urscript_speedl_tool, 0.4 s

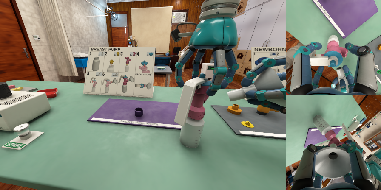R 216 80 208, -74 50 45, -43 -87 26, 23, tips 0 -19 121, 18 0 121, 0 17 121, -18 0 121. L 140 77 253, -1 100 0, 9 0 100, 79, tips 0 46 123, 46 0 123, 0 -46 123, -46 0 123. Base. Head 36 23. Camera 254, 0 39 92, 100 0 0

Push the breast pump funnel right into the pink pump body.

speedl(in_tool([0.000, -0.001, 0.001, 0.00, 0.00, 0.00]), a=5) # right
rq_move(239) # right
set_thumb([0.000, 0.000, 0.000]) # right
set_index([0.000, 0.000, 0.000]) # right
set_middle([0.000, 0.000, 0.000]) # right
set_ring([0.000, 0.000, 0.000]) # right
speedl(in_tool([0.000, -0.002, 0.008, 0.00, 0.00, 0.00]), a=5) # left
rq_move(96) # left
set_thumb([0.000, 0.000, 0.000]) # left
set_index([0.000, 0.000, 0.000]) # left
set_middle([0.000, 0.000, 0.000]) # left
set_ring([0.000, 0.000, 0.000]) # left
set_base([0.000, 0.000, 0.000])
set_head([0.00, 0.00])
